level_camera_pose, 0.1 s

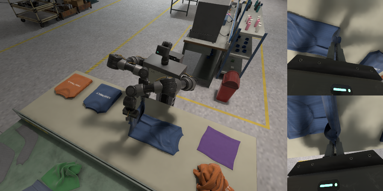R 11 969 874, 0 100 -1, -93 0 38, 8. L -80 969 674, 0 100 0, -92 0 39, 6. Base. Camera 2016, 1 72 70, 100 -2 0
R503742468500600499407500538008 L480742418500600500408500539006 B500500500

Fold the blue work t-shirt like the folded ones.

R500742470500600500409500541008 L476742421500600500409500542006 B500500515
